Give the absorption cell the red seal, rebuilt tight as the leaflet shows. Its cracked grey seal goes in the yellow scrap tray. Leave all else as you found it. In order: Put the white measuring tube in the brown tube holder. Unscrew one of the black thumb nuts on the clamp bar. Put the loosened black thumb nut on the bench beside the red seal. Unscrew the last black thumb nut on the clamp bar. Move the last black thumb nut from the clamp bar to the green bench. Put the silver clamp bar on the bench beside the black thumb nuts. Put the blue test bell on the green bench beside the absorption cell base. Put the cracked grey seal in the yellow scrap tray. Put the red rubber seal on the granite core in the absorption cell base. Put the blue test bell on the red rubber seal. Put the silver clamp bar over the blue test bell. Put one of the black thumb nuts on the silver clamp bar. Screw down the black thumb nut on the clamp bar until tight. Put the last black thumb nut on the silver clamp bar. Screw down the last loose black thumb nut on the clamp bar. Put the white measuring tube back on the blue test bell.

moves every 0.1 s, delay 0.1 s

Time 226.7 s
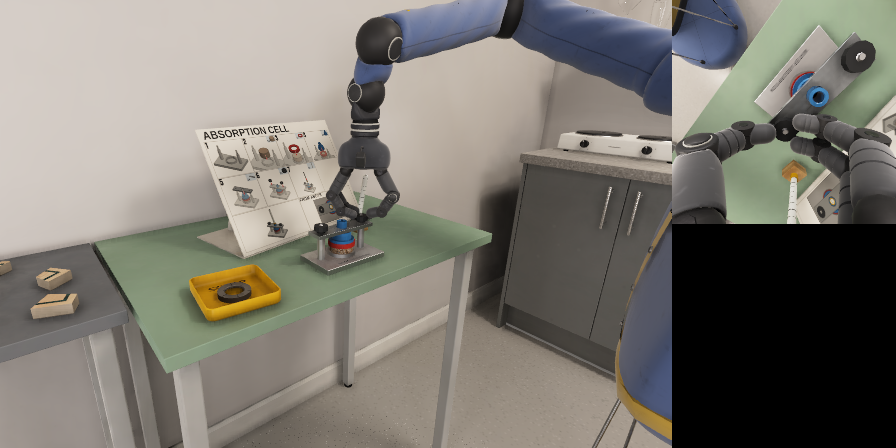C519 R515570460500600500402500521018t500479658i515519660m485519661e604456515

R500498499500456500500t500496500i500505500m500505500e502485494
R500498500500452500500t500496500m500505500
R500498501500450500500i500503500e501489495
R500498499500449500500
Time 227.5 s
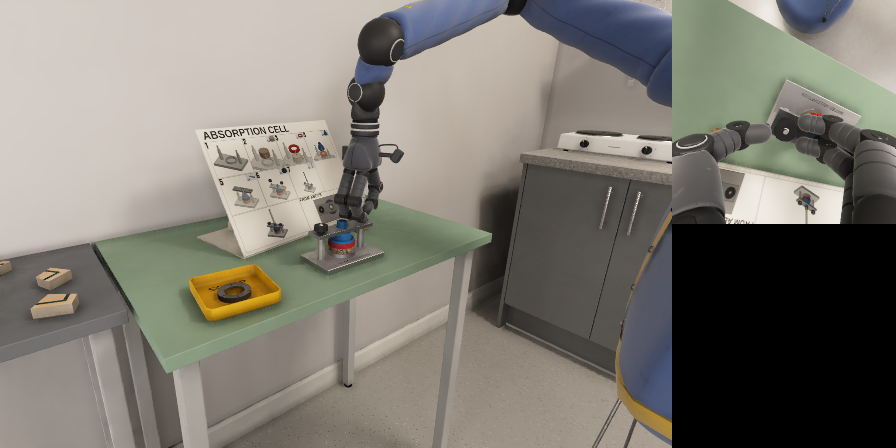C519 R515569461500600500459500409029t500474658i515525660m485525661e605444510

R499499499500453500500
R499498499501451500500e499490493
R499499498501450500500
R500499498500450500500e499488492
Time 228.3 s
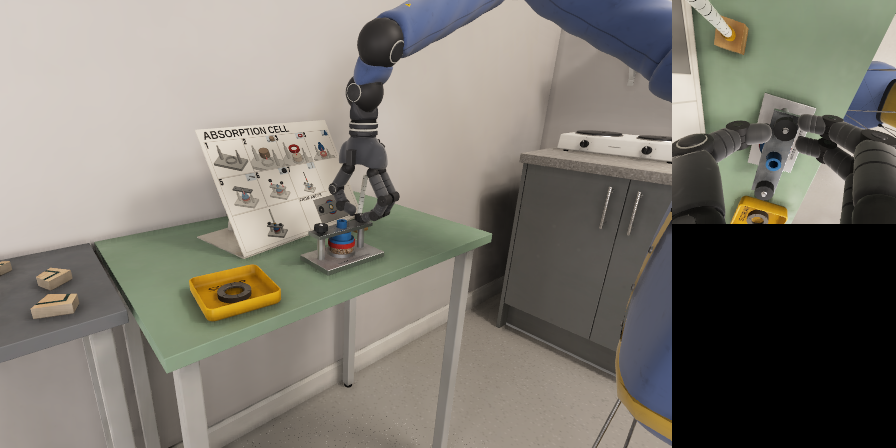C519 R514569460500600500584500446029t500474658i515525660m485525661e603436504

R500498497500450500500e498488490
R500499497500450500500
R501499498500450500500e499488490
R501499498500449500500
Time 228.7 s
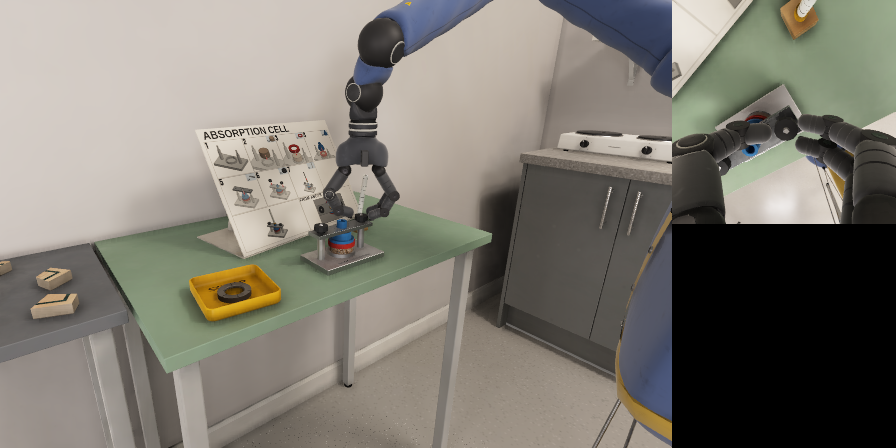C519 R514570460500600500599500515029t500474658i515525660m485525661e603431500

R501498498500448500500e499487489
R501499498500448500500
R501499499500448500500e498487488
R500499498500447500500
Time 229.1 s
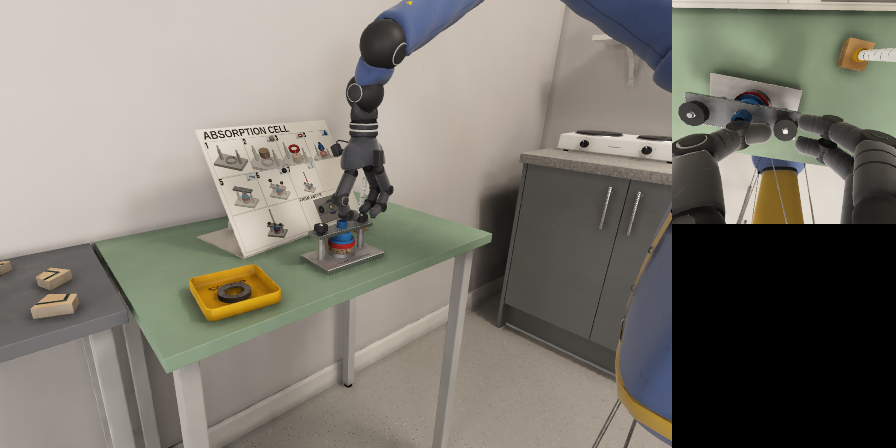C519 R515570460500600500562500578029t500474658i515525660m485525661e602425495

R501499498500448500500
R501499499500448500500e499488488
R501499499500448500500
R501499499500449500500t500504501i500497500m500497500
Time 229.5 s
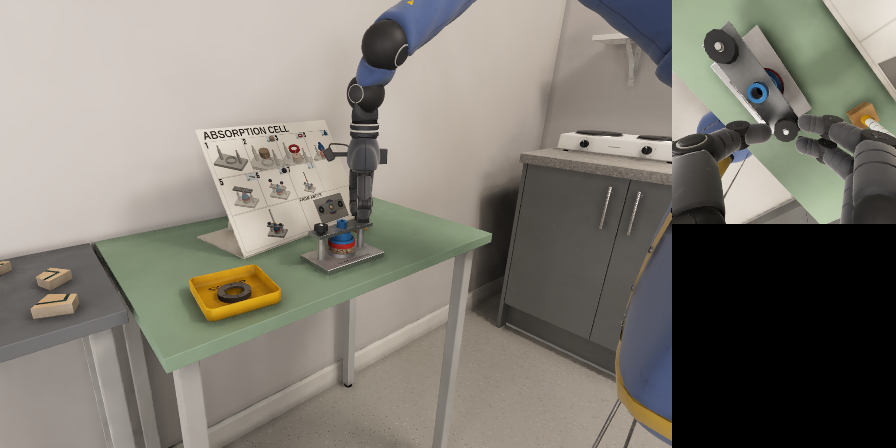C519 R515570460500600500491500600029t500474658i515525660m485525661e601419489

R501499499500463500500t500506501i500489500m500494500
R501499499500481500500m500494499e500502502
Rt500504500i500494500m500494500
R500499498500499500500t500498499i500501498m500494499
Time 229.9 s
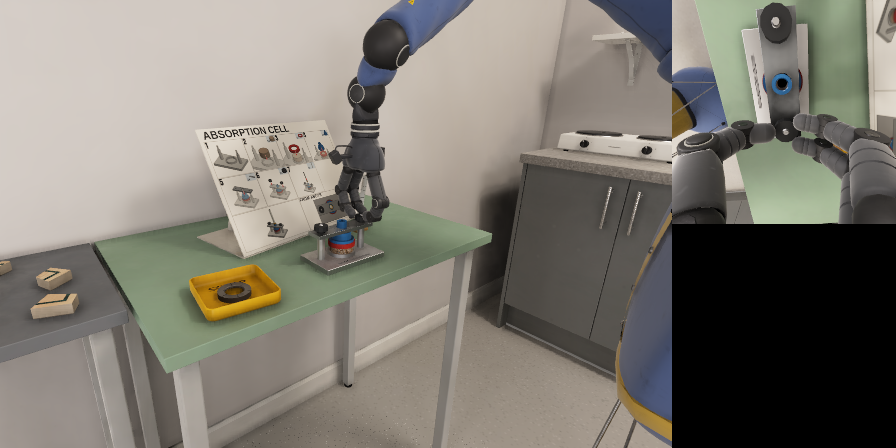C519 R515570460500600500449500586019t500478659i515520662m485520660e601416485

Rt500500498i500496497m500498499
Rt500509494i500489494m500492495
R500500498500502500500t500518489i500482491m500485491
R500499498500517500500t500520488i500479489m500482489e503525527
R500499498500536500500e506543544
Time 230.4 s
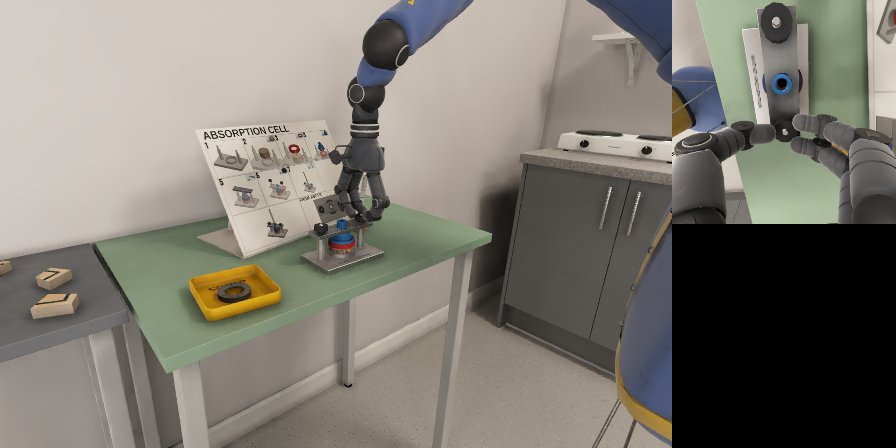C519 R515570460500600500449500586018t500479657i515519660m485519660e601416486

R500499499499548500500t500520488i500478489m500480489
R500499498500552500500
R499500498501552500500
R499500498500552500500
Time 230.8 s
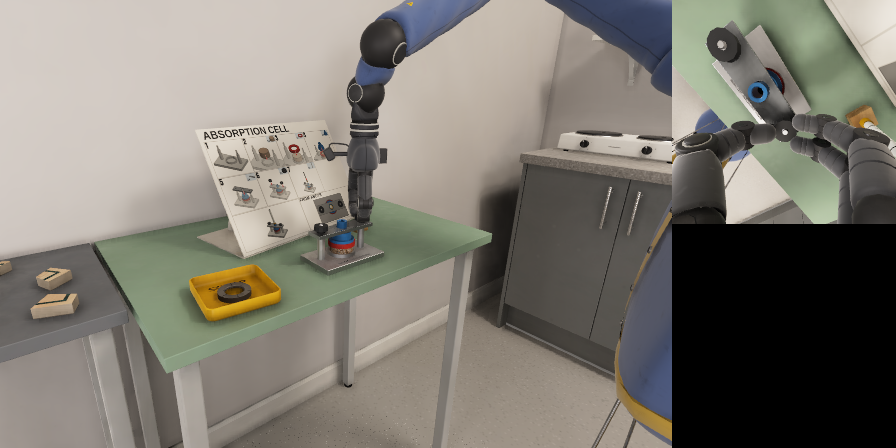C519 R515570460500600500506500600017t500479658i515519661m485519661e603429499

R499500499500552500500e499517512
R500501499500552500500
R500501499500552500500e500515510
R500501499500551500500
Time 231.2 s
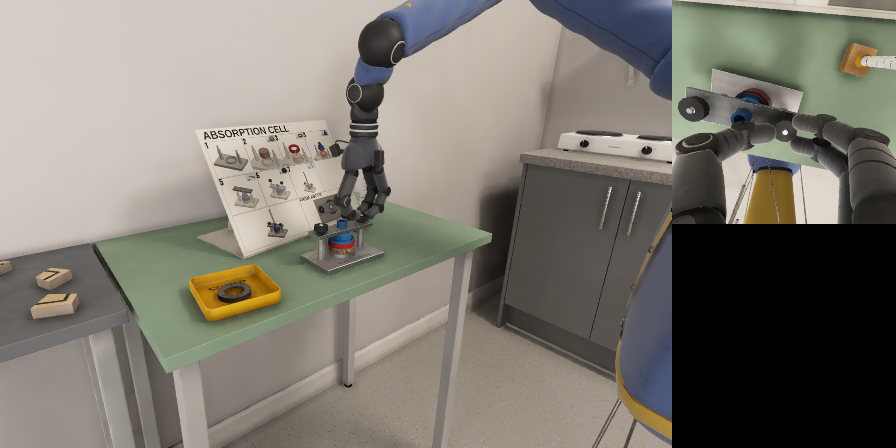C519 R515570460500600500572500569017t500479658i515519661m485519661e603435504

R500501499500551500500
R500501499500552500500e500517511
R500501499499552500500
R500501499500552500500e500515509
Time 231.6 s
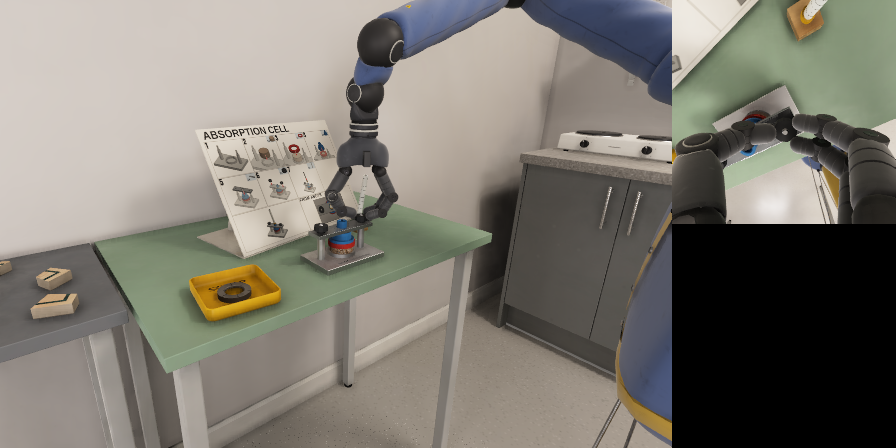C519 R515570460500600500600500503017t500479658i515519661m485519661e604441507

R500501499500551500500
R500501499500551500500
R500501499500551500500e501515509
R500501499500550500500e500507504
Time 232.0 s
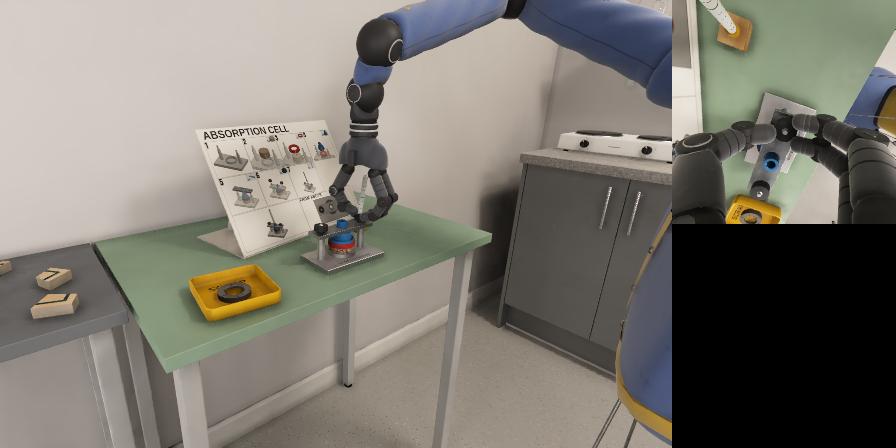C519 R515570461500600500577500436017t500479658i515519661m485519661e604446511

R500501499500544500500e501502502
R501501499500537500500
R501501499500534500500
R501501499500534500500e501510506
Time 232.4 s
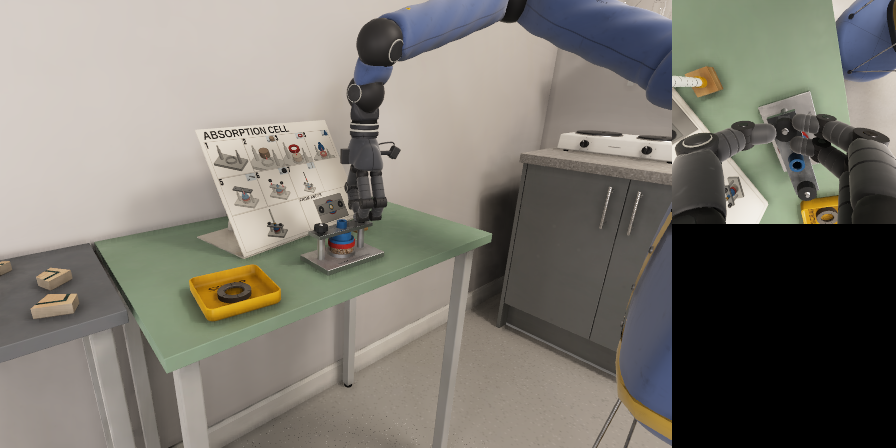C519 R515570461500600500524500403017t500479658i515519661m485519661e604448512

R501501499500534500500
R501500499500534500500
R501500499500534500500e501504503
R501500498500534500500e501491496
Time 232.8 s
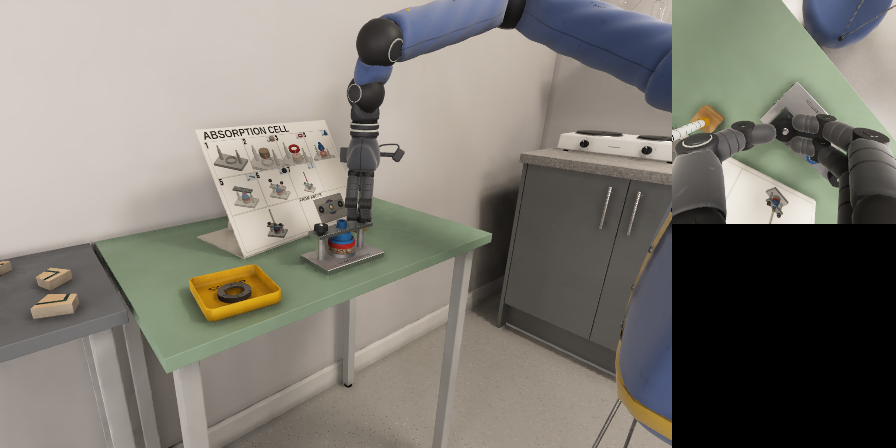C519 R515570461500600500476500403017t500479658i515519661m485519661e604451514

R501500498500534500500e500493496
R501500498500534500500
R501500498500534500500
R501500498500534500500e500509505
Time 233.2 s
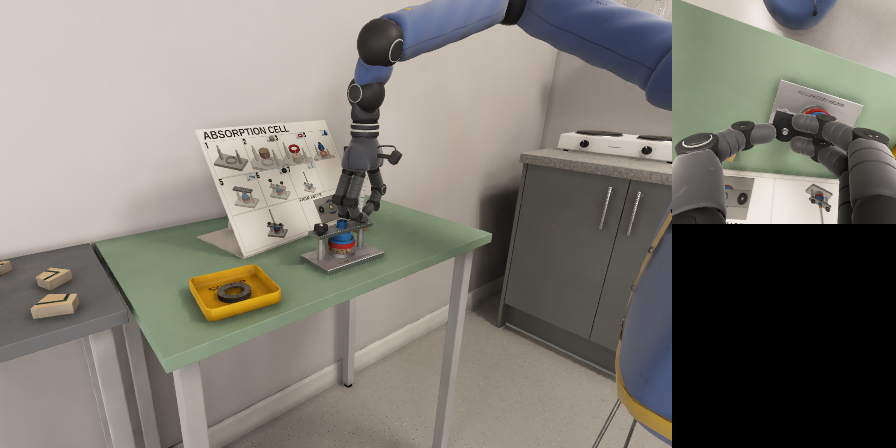C519 R515570461500600500434500425017t500479658i515519661m485519661e605449513

R501501498500535500500
R501501498501532500500e500500500
R500499499500499500500e500502501
hold
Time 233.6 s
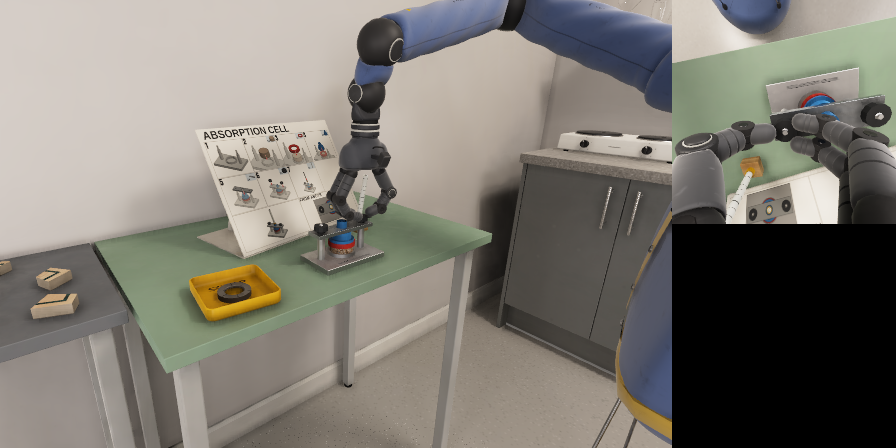C519 R515570460500600500407500462017t500479658i515518661m485519661e604451513

R500499499i500479487m500481488
hold
hold
Rt500518489i500480488m500483490
Rt500509496i500490495m500492496
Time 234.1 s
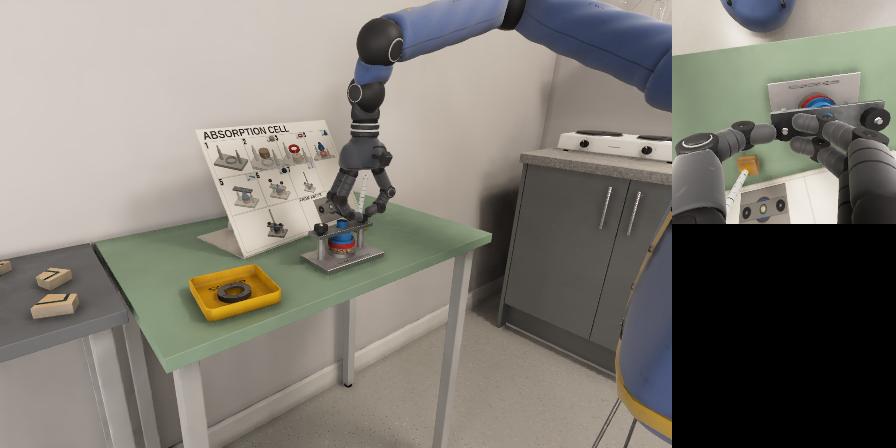C519 R515570461500600499412500453017t500479658i515519661m485518661e605451514

Rt500499500i500500501m500501500
Rt500498500i500502500m500502500
Rt500497500i500503500m500504500
Rt500495500i500505500m500505500
Rt500494500i500508499m500507499
Rt500496500i500506499
Ri500503499m500503499
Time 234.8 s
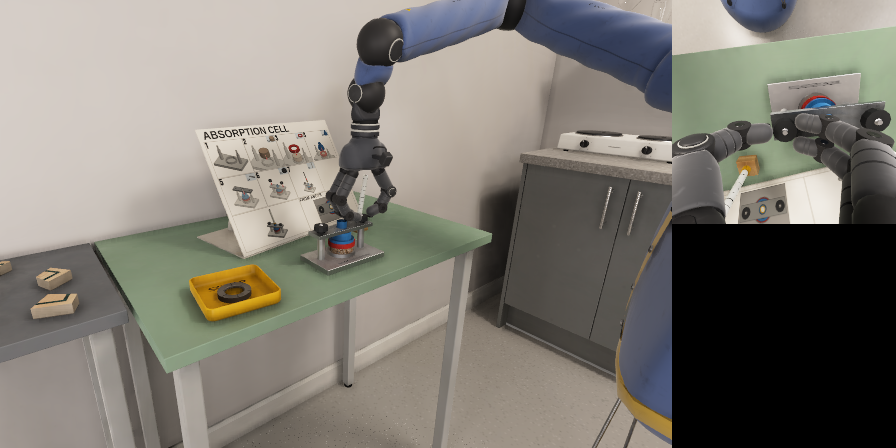C519 R515570460500600499412500452025t500475658i515522662m485522661e605451514

hold
hold
R500494498
R500488498e502488495
R500477498e506472488
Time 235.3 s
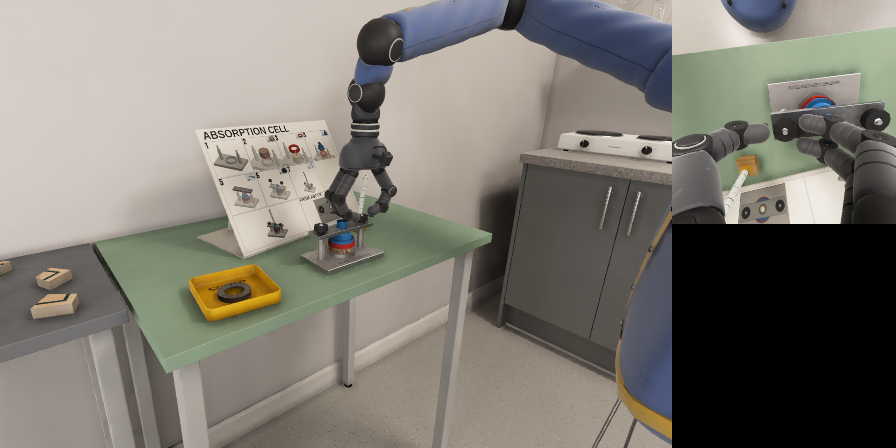C519 R515569460500600499412500452032t500472658i515527661m485526660e605451514

R500466499t500499501m500501500e510468487
R500459503500498500500t500497501i500503500m500503500e513474491
R499458510500496500500i500503499e514479494
R498467522500495500500t500498500
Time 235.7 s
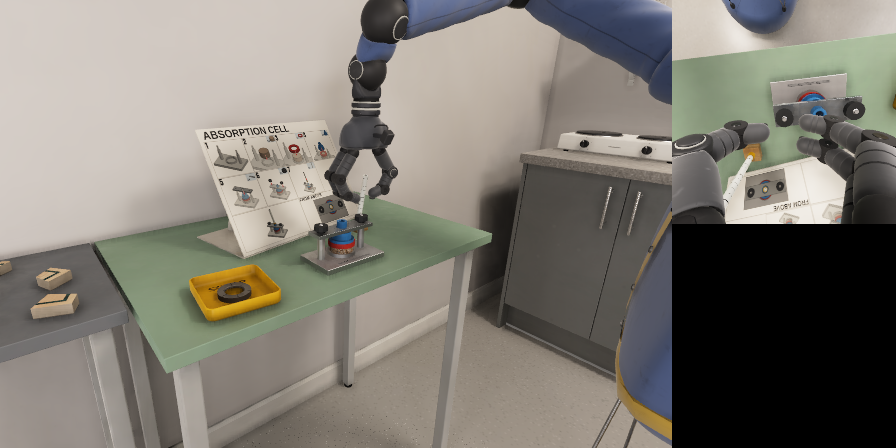C519 R515559460500600500412500452032t500472659i515527661m485527660e609439509

R497478534500495499500
R497489544500495499500
R497495548501494500500
R498498547501494500500e511501505
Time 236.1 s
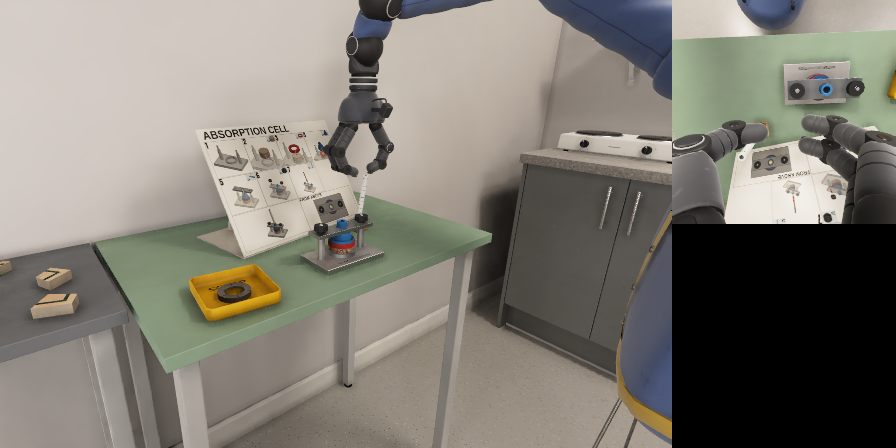C519 R515547472500600499416500446037t500469659i515529660m485529660e615435509

R500498546501494500500
R500497539501495500500
R500498532501496500500
R499499519
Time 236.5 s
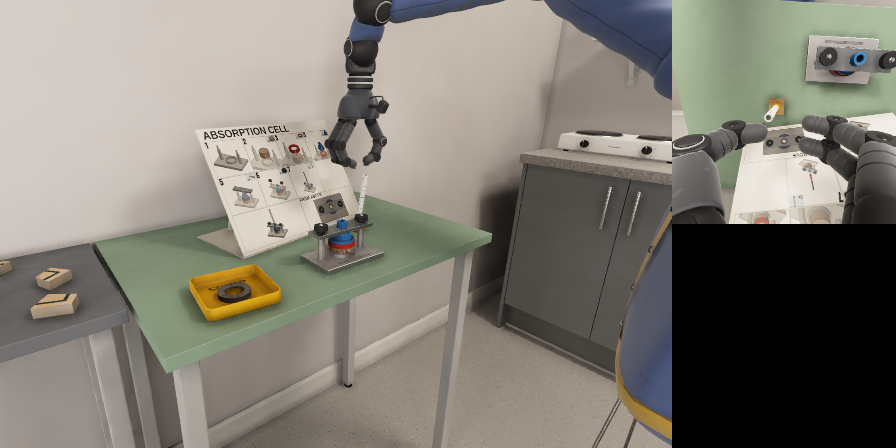C519 R514546494500600499421500438037t500469659i515529660m485529660e620435511

hold
hold
hold
hold
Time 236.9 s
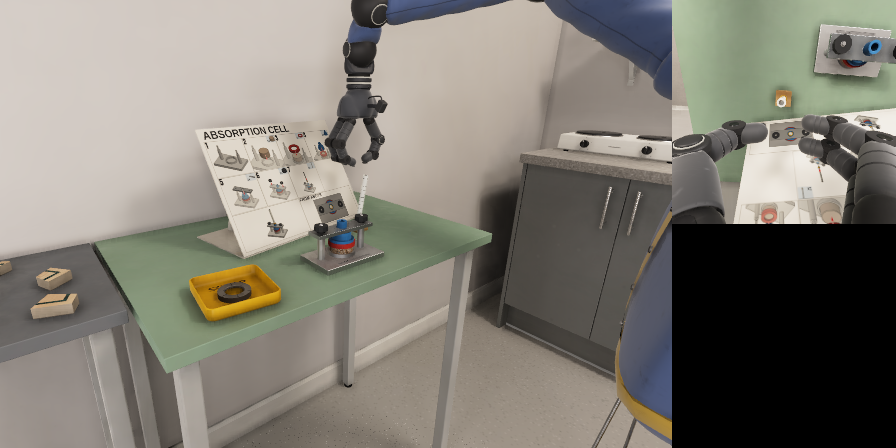C519 R514547499500600499423500437037t500469659i515529660m485529660e620436512

R501499499
hold
R501499499
hold
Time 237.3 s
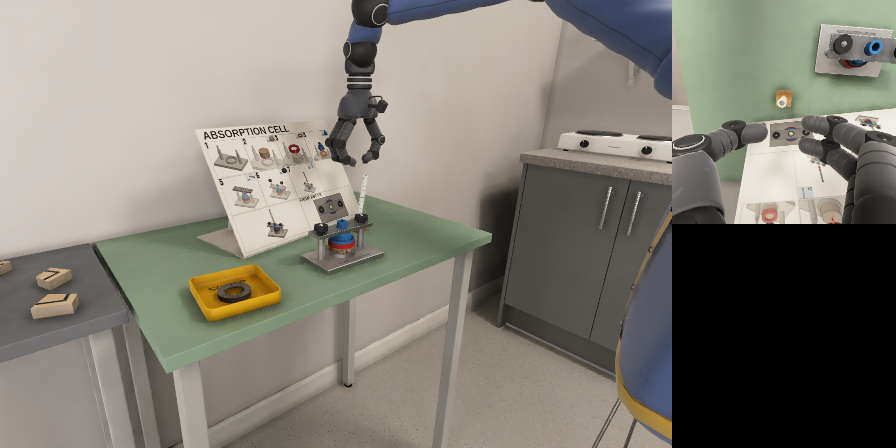C519 R514547499500600500423500437037t500469659i515529660m485529660e620436512

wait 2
Rt500496504i500504504m500504503
Rt500482514i500519515m500520514
Rt500463519i500542519m500542519
Rt500453514i500552513m500553513
Rt500458505i500537505m500537505
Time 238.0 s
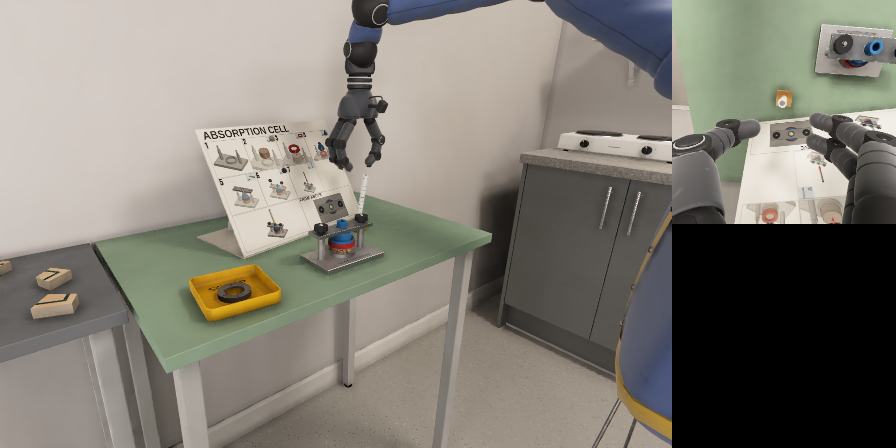C519 R514547499500600500422500437074t500452672i515549674m485549674e620436512

hold
Rt500488498i500509499m500509499
Ri500505499m500505499
R501499498t500500499i500501499m500500499
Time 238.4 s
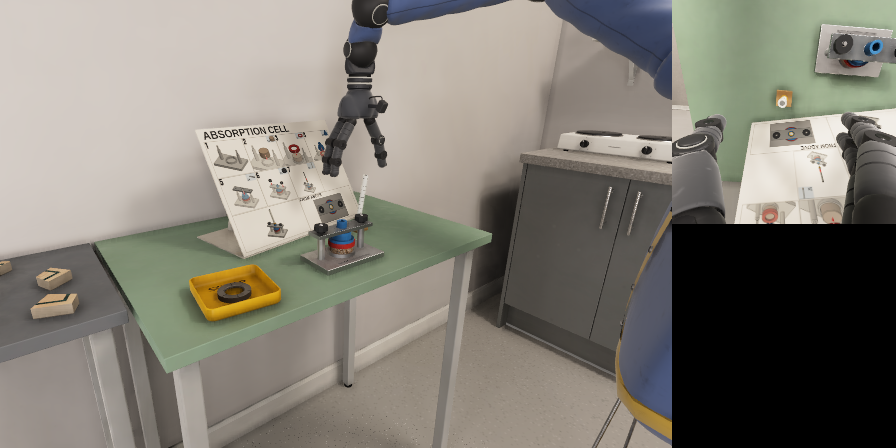C519 R514547499500600500422500437152t500410677i515587679m485587679e620436512

R506503495501500501500t500509500i500489500m500489500
R513510490503500503500t500512500
R512522490504500505500t500511499i500490499m500490499e514510511
R505533494505500506500t500508499i500490499m500490499e507516512
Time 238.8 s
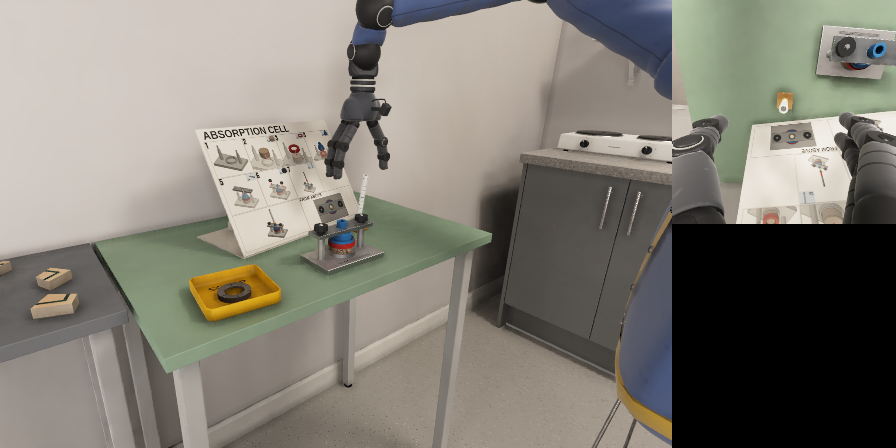C519 R517549497499600502422500437141t500417677i515581679m485580679e623437514

R498537499505500506500t500506499i500490499m500490499e501520512
R496534501504500506500t500506500i500488500m500488500e500521512
R497522501t500507500i500488500m500488500
R500509500501500502500t500507500i500487500m500487500
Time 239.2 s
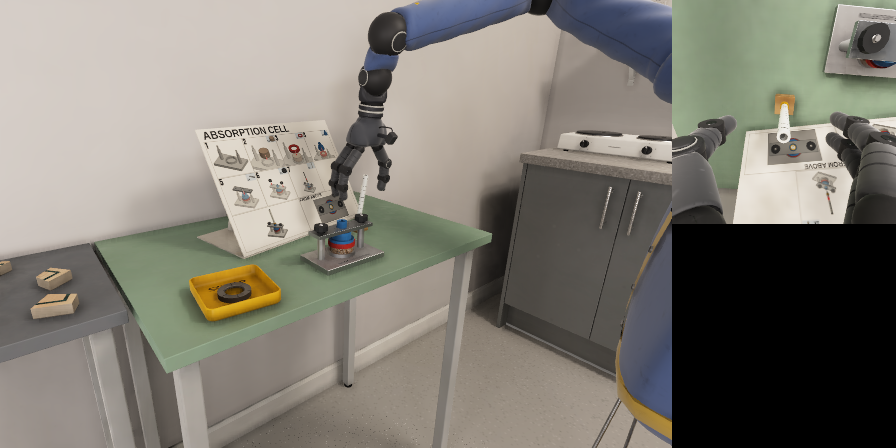C519 R517563497491599508422498437120t500426676i515569678m485568678e624443518

Rt500508500i500488500m500488500
Rt500508500i500488500m500488500
Rt500502500i500495500m500495500
Rt500502500i500495500m500495500
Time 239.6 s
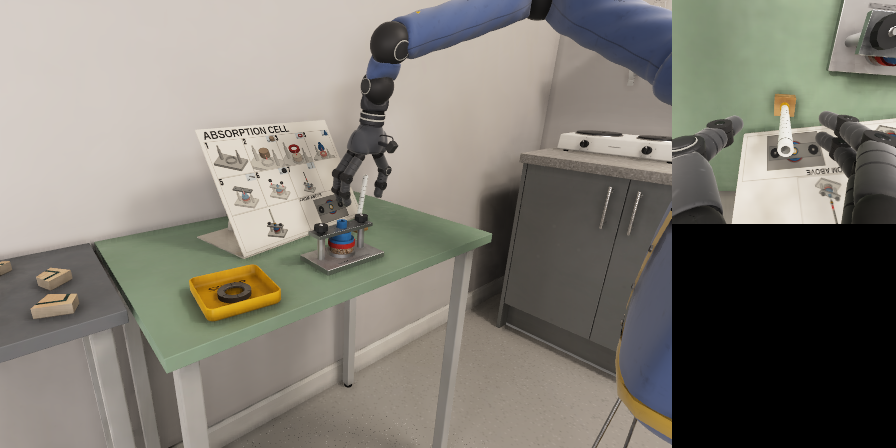C519 R517566497489599509423497437096t500435676i515554678m485553678e624445519

Rt500504500i500495500m500495500
Rt500507500
Rt500507500i500495500m500495500
Rt500506500i500495500m500495500
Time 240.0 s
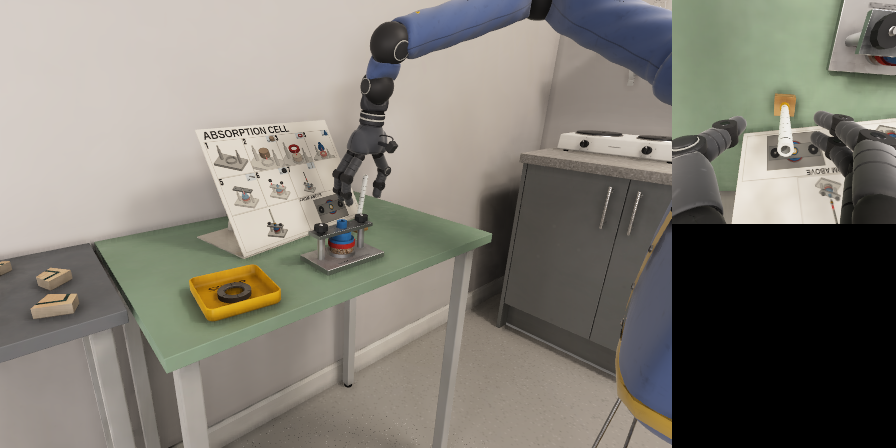C519 R517566497489599509423497437085t500440676i515548678m485547678e624445519

Rt500505500i500495500m500495500
Rt500505500i500495500m500495500
Rt500505500i500495500m500495500
Rt500505500i500495500m500495500
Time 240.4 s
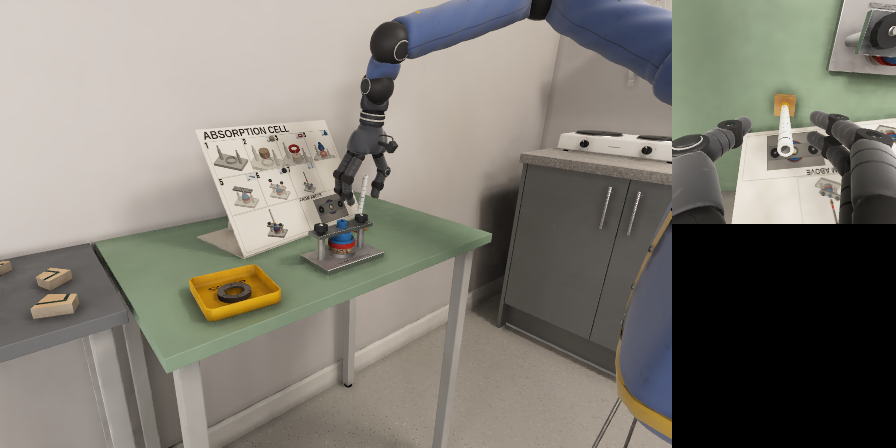C519 R517566497489599509423497437075t500446676i515543678m485543678e624445519

Rt500505500i500495500m500495500
Rt500505500i500495500m500495500
Rt500505500i500495500m500495500
Rt500505500i500495500m500495500
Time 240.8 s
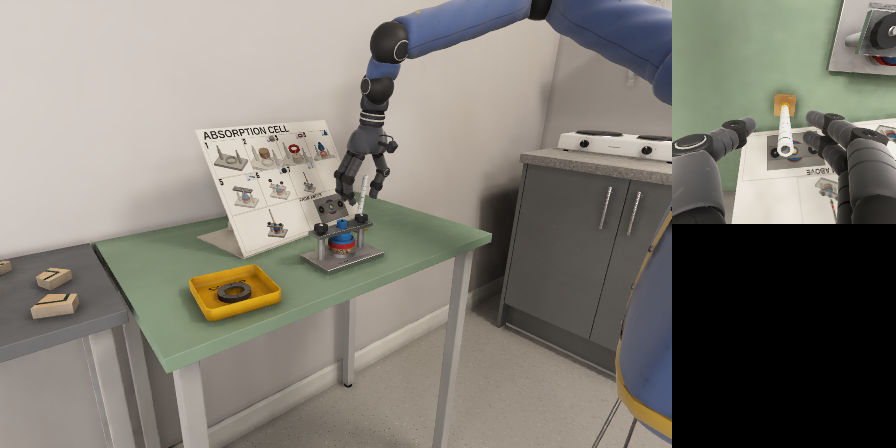C519 R517566497489599509423497437062t500452676i515537678m485537678e624445519

Rt500505500i500495500m500495500
Rt500505500i500495500m500495500
Rt500505500i500495500m500495500
Rt500505500i500495500m500495500
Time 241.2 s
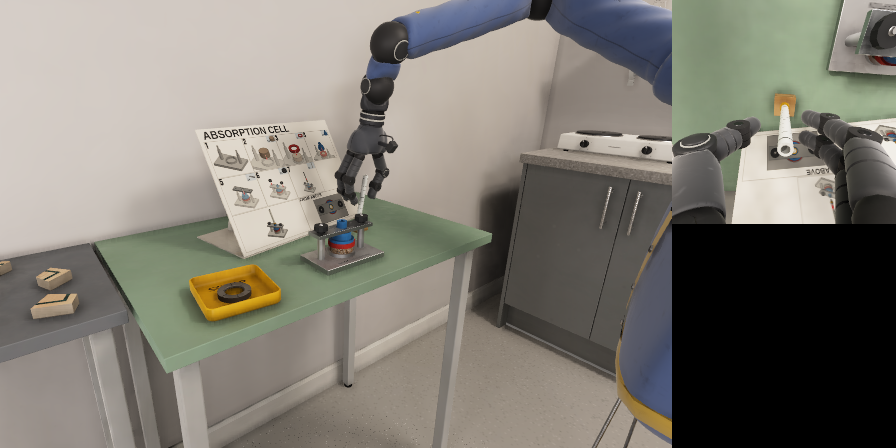C519 R517566497489599509423497437050t500458677i515531678m485531678e624445519

Rt500505500i500495500m500495500
Rt500505500i500495500m500495500
Rt500505500i500495500m500495500
Rt500505500i500495500m500495500
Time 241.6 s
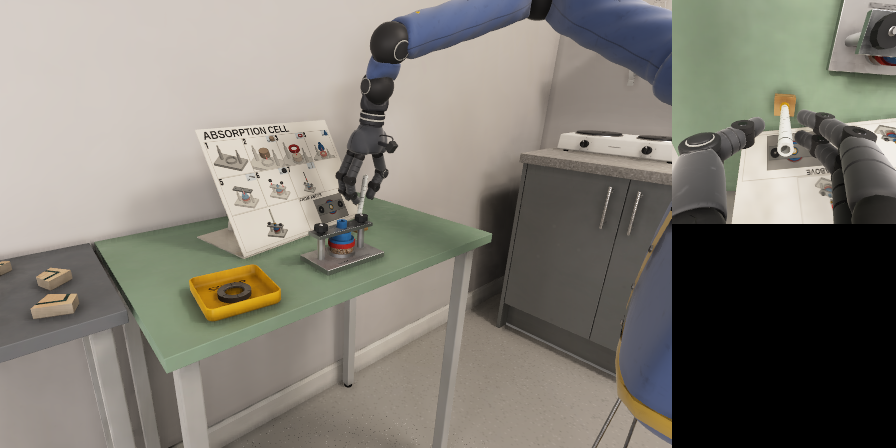C519 R517566497489599509423497437039t500464677i515525678m485525678e624445519

Rt500505500i500495500m500495500
Rt500505500i500495500m500495500
Rt500505500i500495500m500495500
Rt500505500i500495500m500495500
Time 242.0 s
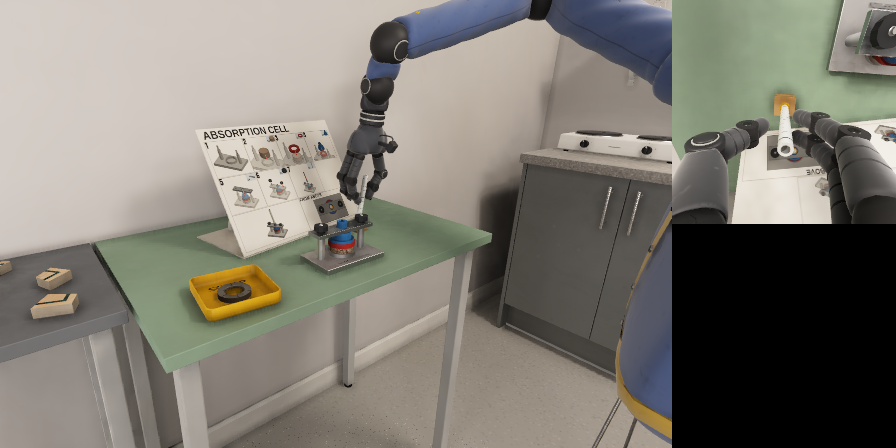C519 R517566497489599509423497437027t500470677i515520678m485519678e624445519

Rt500505500i500495500m500495500
Rt500505500i500495500m500495500
Rt500505500i500495500m500495500
Rt500505500i500495500m500495500
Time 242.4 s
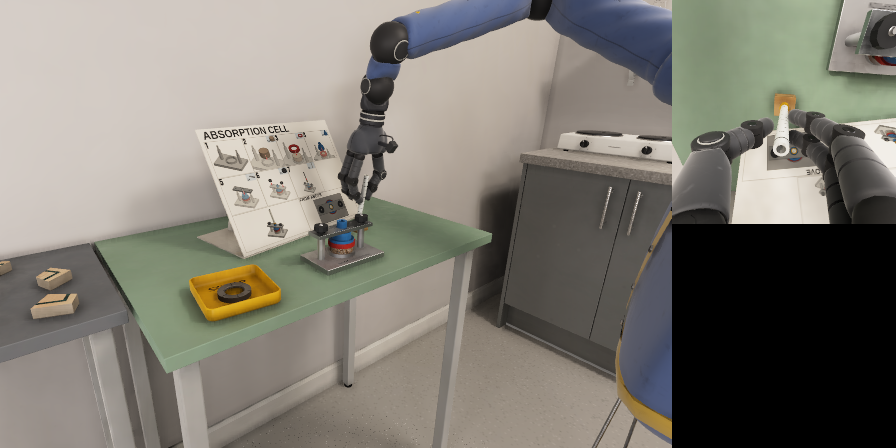C519 R517566497489599509423497437015t500476677i515514678m485514678e624445519

Rt500505500i500495500m500495500
Rt500505500i500495500m500496500
Rt500502499i500498499m500499499
Rt500515493i500488494m500489495
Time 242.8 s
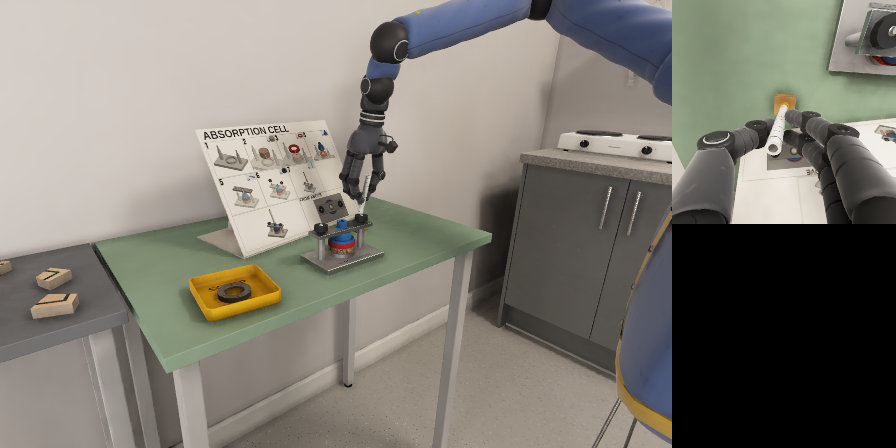C519 R517566497489599509423497437006t500481677i515510679m485508678e624445519

Rt500527486i500478488m500480489
Rt500533481i500472484m500476486
Rt500529483i500471484m500483490
Rt500529483i500469483
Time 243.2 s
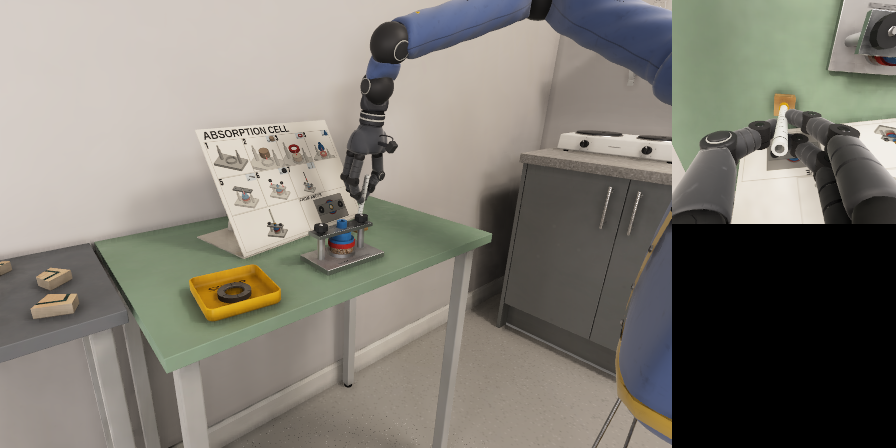C519 R516566497489599509423497437000t500486675i515510678m485496672e624445519

Rt500528484
R501497499
R501493499
R501487498
R503478497
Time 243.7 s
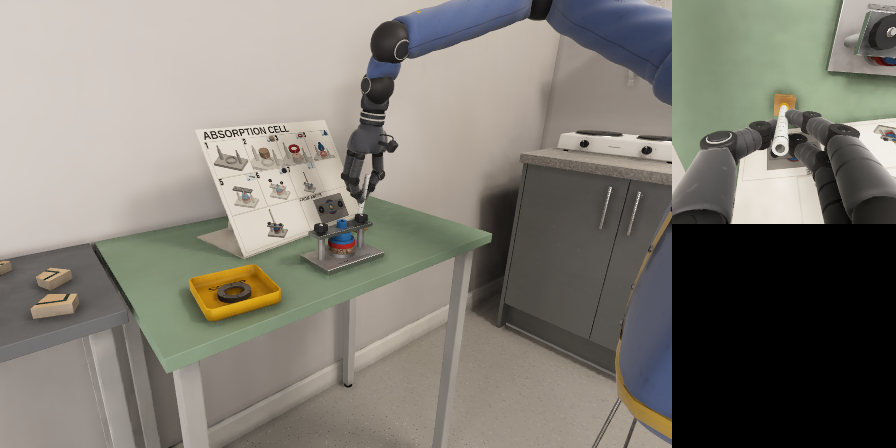C519 R517565497489599509423497437000t500486674i515510678m485495672e625444519

R504469494e507485494
R503459489498500499500e507480491
R501453482496500498500e504479489
R495456472495500497500t500527485i500468482e495482487
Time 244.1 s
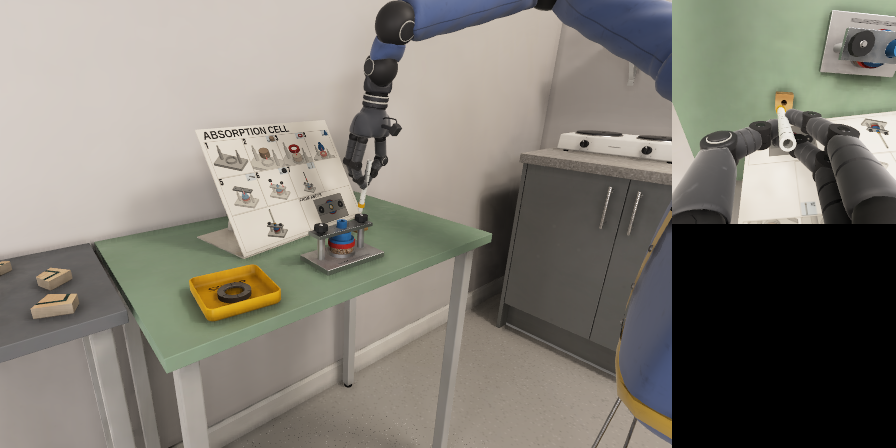C519 R518554495489599508423497437000t500487674i515510678m485495672e628438516

R489466463495500497500e484486485
R482480454495500497500e473492485
R480492450495500497500e468498487
R480498448495500497500e466502488
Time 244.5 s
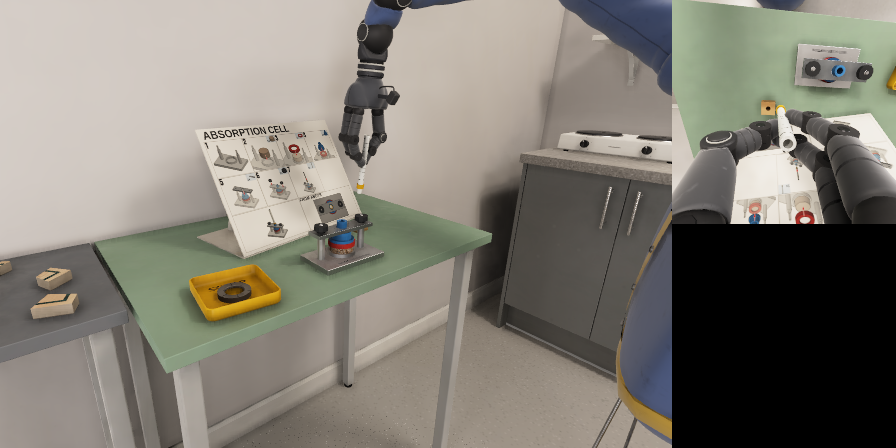C519 R514540481493600501422495437000t500487674i515510678m485495672e623431510

R482499449495500498500e468504489
R483500452495500498500e471505490
R486504460496500498500e475507492
R491512473497500499500e481511497
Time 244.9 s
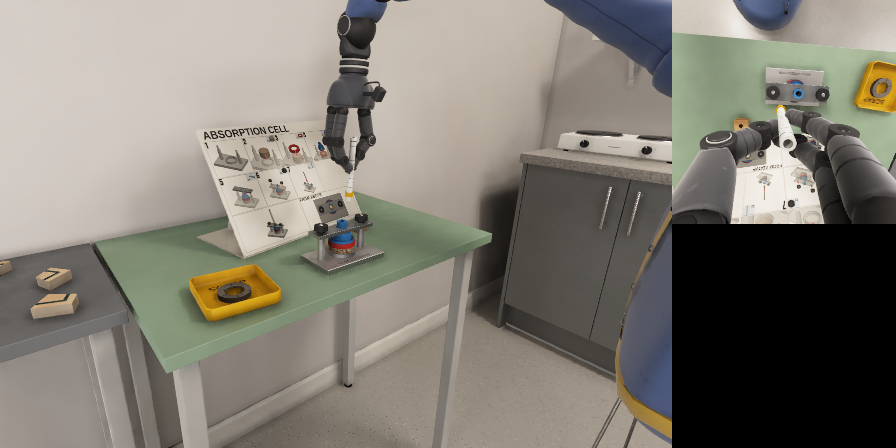C519 R506539461496600495422494438000t500487674i515510678m485495672e610431504

R496515486
R499510495t500527486i500467481
hold
hold
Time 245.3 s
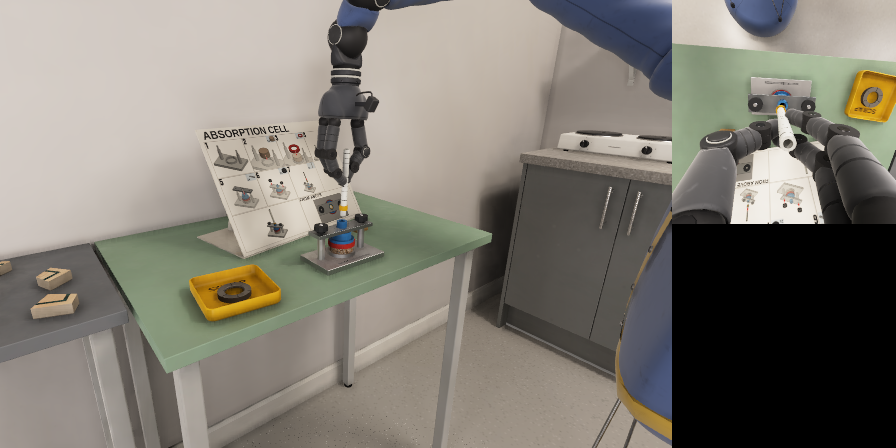C519 R503545454497600492422493438000t500487674i515510678m485495672e604434504

hold
hold
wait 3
R499499498
R498500498499500499500
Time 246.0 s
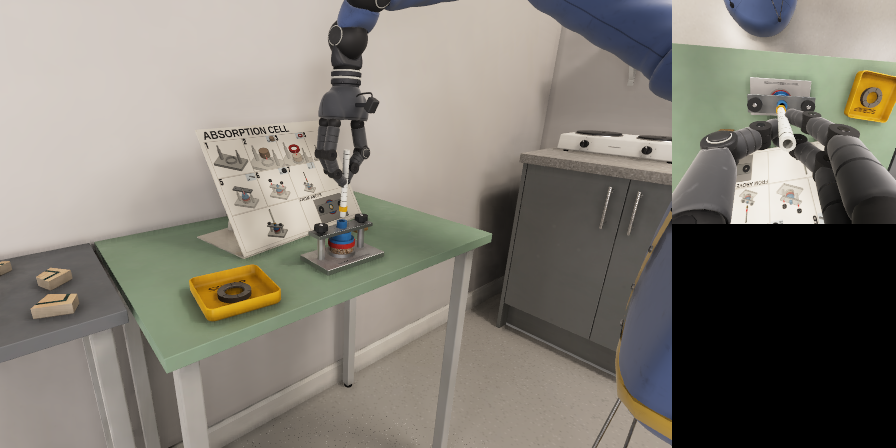C519 R503545454497600492422493438000t500487674i515510678m485495672e604434504

R497501498498500498500
R498501498498500497500t500526486i500466480
R498501498
R499501498499500499500
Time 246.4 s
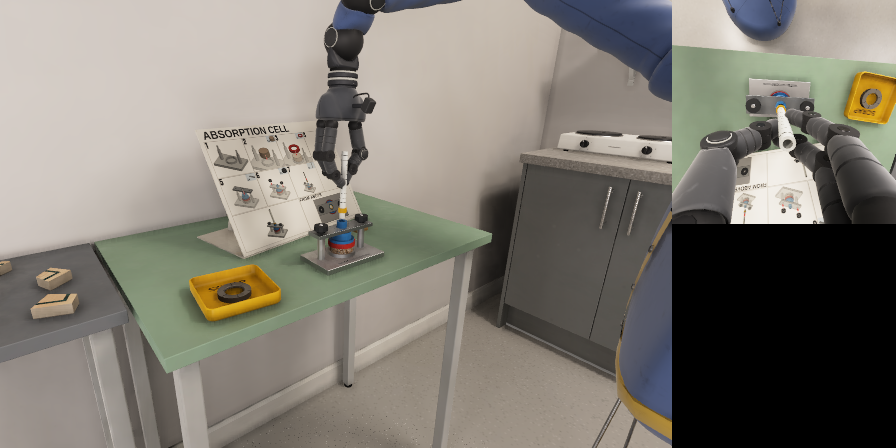C519 R503545454500599490422493438000t500487674i515510678m485495672e603435504

R500502499
R500502499
R500502498
R500503498
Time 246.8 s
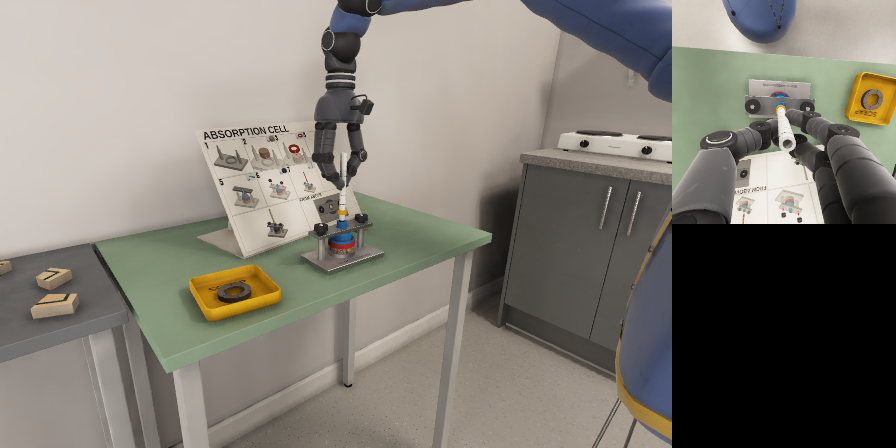C519 R502547454500599489422493438000t500487674i515510678m485495672e602436504

R500504498
R500505499
R501505499
R501504499
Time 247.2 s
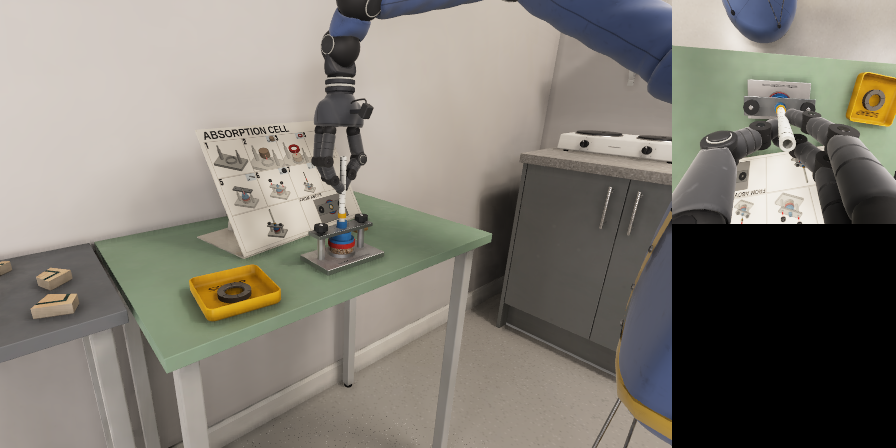C519 R502549453500599489422493438000t500487674i515510678m485495672e601438504

R500502499
R500501499t500526487i500465479
hold
R500500498
